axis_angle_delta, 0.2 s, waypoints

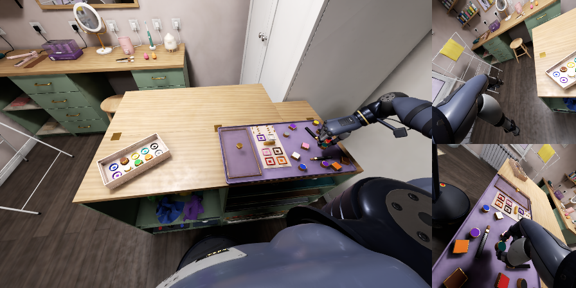R 304 -591 55, 0 0 -100, 42 91 0, 9, tips 15 29 124, 16 63 125, 7 43 67, -10 40 59, -21 40 54. L 381 420 310, 0 0 -100, -97 -26 0, 96, tips 15 12 123, 21 -106 124, 4 -106 125, -13 -107 122, -28 -104 102. Camera 120 -29 536, 58 -23 -78, -37 -93 0

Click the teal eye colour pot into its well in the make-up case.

right position: 1.3 3.3 2.9; rotation: 0.33 0.63 0.70 0.1; gripper: 0.0; thumb: 0.1 1.1 -0.3; index: 0.1 -1.0 -0.3; middle: 0.0 0.0 -0.3; ring: 0.0 0.1 -0.2; little: 0.0 0.1 -0.2
left position: 0.0 0.0 0.0
